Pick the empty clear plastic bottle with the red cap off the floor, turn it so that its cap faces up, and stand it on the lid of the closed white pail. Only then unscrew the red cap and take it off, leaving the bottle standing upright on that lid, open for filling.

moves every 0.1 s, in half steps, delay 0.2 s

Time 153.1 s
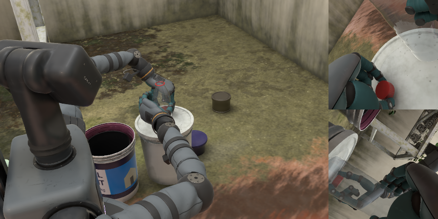C531 R484648504536509593407501536051t514514624i520580625m504580625r487580621l473578609e504633386 L485671533500600501405500532014t515472624i516431625m506454563r490457556l478459551e420612497

L498500499
L499502497
hold
R498498499500500500500 L498498499
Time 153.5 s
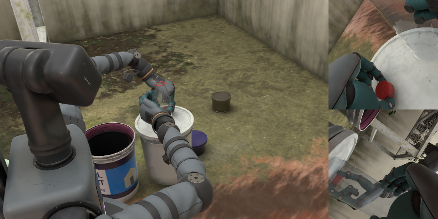C531 R484648504536509593407501536051t514514624i520580625m504580625r487580621l473578609e504633386 L486671533500600501405500532014t515472624i516431625m506454563r490457556l478459551e420612497

hold
hold
R500500500
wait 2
L498502496
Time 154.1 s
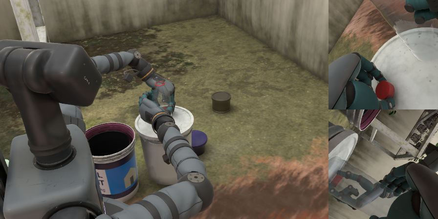C531 R484647504536509593407502536051t515514624i520580625m504580625r487580621l473578609e504633386 L486671533500600501405500532014t515472624i516431625m506454563r490457556l478459551e420612497

L498504496
hold
R499498497t502516498i501492499m500496499r501498500 L497506498t500493499i500507499
Rt501505500i500497500m500499500r500499500 Lt500498500i500502500
Rt500499500i500501500m500501500r500501500l500501500 Lt500501500i500499500
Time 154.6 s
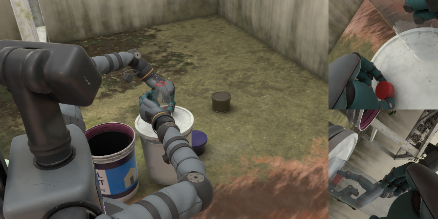C531 R484647504536509593407502536051t515514624i520580625m504580625r487580621l473578609e504633386 L486671533500600501405500532014t515473624i515431625m506454563r490457556l478459551e420612497

Rt500499500m500501500 Lt500501500i500499500
Ri500501500m500501500r500501500 L497508498t500502500i500498500
Rl500501500 Lt500503500i500497500
Lt500504500
Li500496500
Rt500500499i500501500m500502500r500502500l500502500 Lt500505500i501495500
